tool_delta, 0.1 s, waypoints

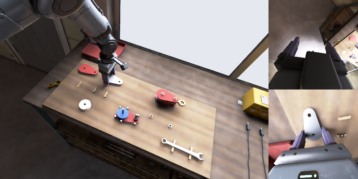R -73 600 490, 0 100 0, -38 0 -93, 56. L -654 283 581, 0 100 0, 100 0 5, 94. Camera 632, 7 82 57, 100 -9 0

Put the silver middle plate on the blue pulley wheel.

R500500494500500500490 L500500500500500500500
